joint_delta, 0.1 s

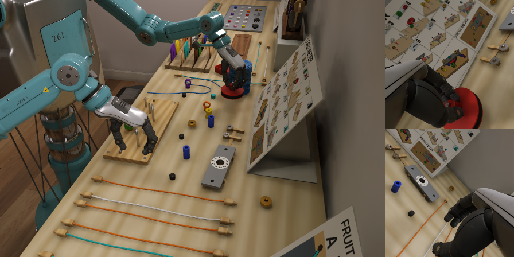R joints 32 47 -19 117 44 -83 22, 495 -292 161, -1 0 -100, 98 20 -1, 41, tips 15 19 124, 21 75 125, 4 75 125. L joints 47 14 -21 76 28 -73 -3, 629 186 96, 1 0 -100, -94 35 -1, 12, tips 15 -31 124, 21 -55 125, 4 -61 126. Torso joints 325. Base. Camera 814 -808 643, -26 77 -59, 95 31 -1

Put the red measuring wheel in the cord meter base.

R500500500500500500500499t500500500i500500500m500500500 L490493490559498456519488t501484495i499509496m500506498 B500500500
